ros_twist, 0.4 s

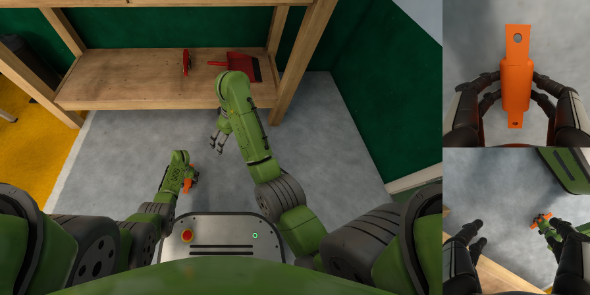R 472 -29 414, 0 0 -100, -71 71 0, 113, tips 19 -64 147, 18 64 147, -18 64 147, -18 -64 147. L 446 184 32, 0 0 -100, 12 99 0, 44, tips 19 29 146, 18 -30 146, -18 -30 146, -18 29 146. Base. Head 0 60. Camera 99 0 994, 50 0 -87, 0 -100 0

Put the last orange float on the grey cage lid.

right_twist: {linear: {x: 0.000, y: 0.000, z: 0.000}, angular: {x: 0.00, y: 0.00, z: 0.00}}
right_gripper: {position: 0.113}
right_thumb: {thumb_x: 0.000, thumb_y: 0.000, thumb_z: 0.000}
right_index: {index_x: 0.000, index_y: 0.000, index_z: 0.000}
right_middle: {middle_x: 0.000, middle_y: 0.000, middle_z: 0.000}
right_ring: {ring_x: 0.000, ring_y: 0.000, ring_z: 0.000}
left_twist: {linear: {x: 0.007, y: 0.020, z: 0.133}, angular: {x: 0.00, y: 0.00, z: 0.00}}
left_gripper: {position: 0.029}
left_thumb: {thumb_x: 0.000, thumb_y: 0.000, thumb_z: 0.000}
left_index: {index_x: 0.000, index_y: 0.000, index_z: 0.000}
left_middle: {middle_x: 0.000, middle_y: 0.000, middle_z: 0.000}
left_ring: {ring_x: 0.000, ring_y: 0.000, ring_z: 0.000}
cmd_vel: {linear: {x: 0.000, y: 0.000}, angular: {z: 0.000}}
head: {pan: 0.00, tilt: 0.00}
